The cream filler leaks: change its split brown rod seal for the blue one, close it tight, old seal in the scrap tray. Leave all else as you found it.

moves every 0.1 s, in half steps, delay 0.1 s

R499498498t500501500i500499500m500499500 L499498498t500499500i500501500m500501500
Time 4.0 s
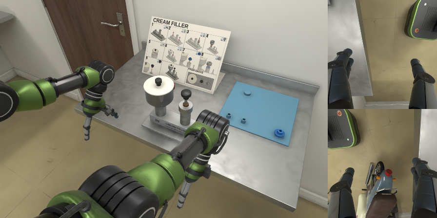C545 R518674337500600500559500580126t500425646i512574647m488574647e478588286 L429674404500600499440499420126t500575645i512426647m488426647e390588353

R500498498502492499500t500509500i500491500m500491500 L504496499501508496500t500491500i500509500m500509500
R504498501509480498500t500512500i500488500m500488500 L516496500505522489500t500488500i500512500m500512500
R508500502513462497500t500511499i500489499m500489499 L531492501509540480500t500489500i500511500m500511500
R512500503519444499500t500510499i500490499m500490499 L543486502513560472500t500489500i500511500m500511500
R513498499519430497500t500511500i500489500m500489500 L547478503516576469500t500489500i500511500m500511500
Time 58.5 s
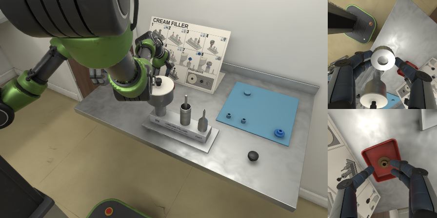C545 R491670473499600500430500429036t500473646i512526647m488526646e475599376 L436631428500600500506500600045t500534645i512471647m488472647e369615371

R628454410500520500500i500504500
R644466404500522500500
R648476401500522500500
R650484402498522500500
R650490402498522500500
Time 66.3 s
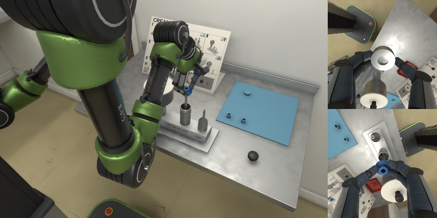C545 R515630406500600500425500434020t500483645i512518647m488521647e474615324 L436631427499600500506500600045t500534645i512471647m488472647e369615371

R498510493
R497510495
R497510497
R496510499
R496510499
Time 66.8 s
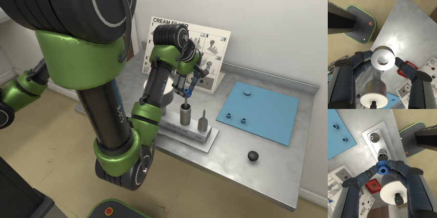C545 R515632405500600500425500434020t500483645i512518647m488521647e473615323 L436631427500600500506500600045t500534645i512471647m488472647e369615371

R498512500
R499512498
R499512498
hold
hold
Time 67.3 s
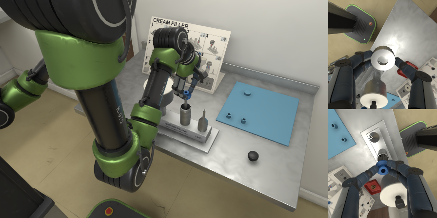C545 R515634406500600500425500434020t500483645i512518647m488521647e472615321 L436631427500600500506500600045t500534645i512471647m488472647e369615371

hold
hold
hold
R500516498
R500532500
R500550498
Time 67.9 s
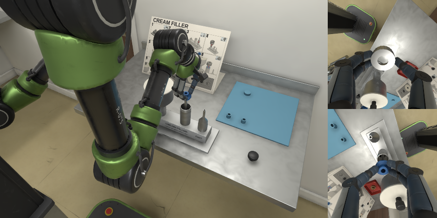C545 R515636406500600500425500434020t500483645i512518647m488521647e472615321 L436631427500600500506500600045t500534645i512471647m488472647e369615371

R500558498
R500554498
R499546498
R498534500
R496524499
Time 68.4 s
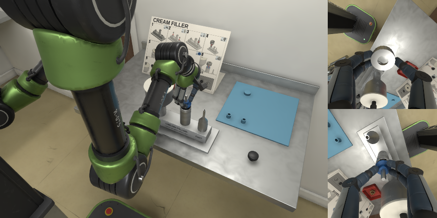C545 R515645406499600500425499434020t500483645i512518647m488521647e471615318 L436631427500600500506500600045t500534645i512471647m488472647e369615371

R498514500
hold
hold
hold
R498502500t500508497i500493498m500492498 Lt500487498i500511498m500512497
R498498500t500503498i500497498m500496498 Lt500478494i500517495m500518494
